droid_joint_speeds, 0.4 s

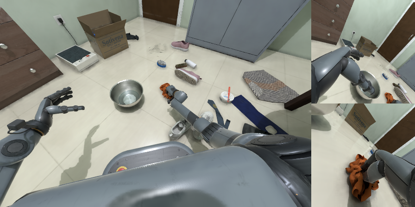R joints 20 18 -25 54 -5 -10 29, 684 -246 21, 37 -1 -93, 91 21 36, 0, tips 15 38 124, 24 50 125, 6 50 126, -13 47 121. L joints -40 46 21 130 -91 19 -144, 448 275 389, 55 -76 -35, -83 -55 -9, 96, tips 17 13 122, 29 -106 123, 6 -107 125, -18 -107 121. Torso joints 6. Camera 119 -14 749, 54 -11 -83, -20 -98 0

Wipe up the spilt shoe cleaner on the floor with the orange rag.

[-0.18, 0.25, -0.13, 0.25, -0.03, 0.02, 0.23, 1.00, 0.000, 0.000, 0.000, 0.000, 0.000, 0.000, 0.000, 0.000, 0.000, 0.000, 0.000, 0.000, 0.00, 0.00, 0.00, 0.00, 0.00, 0.00, 0.00, 0.00, 0.000, 0.000, 0.000, 0.000, 0.000, 0.000, 0.000, 0.000, 0.000, 0.000, 0.000, 0.000, 0.001]
